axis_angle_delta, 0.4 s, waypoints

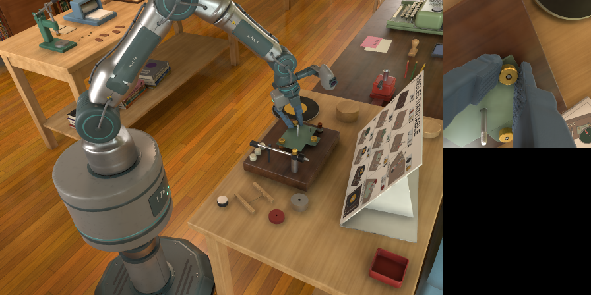R 583 289 70, 21 11 -97, 87 43 23, 19. Base. Camera 662 -810 876, -24 73 -63, 97 23 -10

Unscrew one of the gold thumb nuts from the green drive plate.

position: -0.5 0.4 -0.1; rotation: 0.00 -0.01 1.00 43.2; gripper: 1.3
